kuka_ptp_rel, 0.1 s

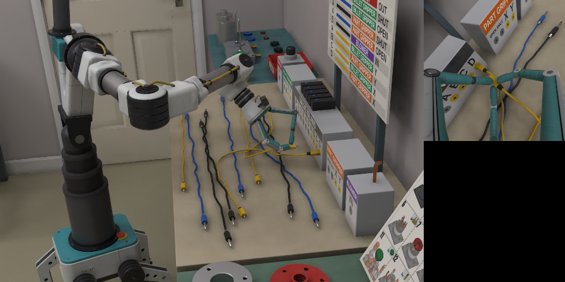R joints 76 87 -70 117 -139 85 54, 541 -574 56, 44 -59 -68, -77 14 -63, 12, tips 0 -10 165, 12 6 167, -12 5 167. Torso joints 251. Base. Camera -250 -1905 877, 33 83 -45, 91 -40 -6

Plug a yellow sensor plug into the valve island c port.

PTP_REL {A1 -0.31, A2 -0.50, A3 -0.15, A4 -0.23, A5 -1.12, A6 -1.01, A7 -2.32}
GRIP(0.0)
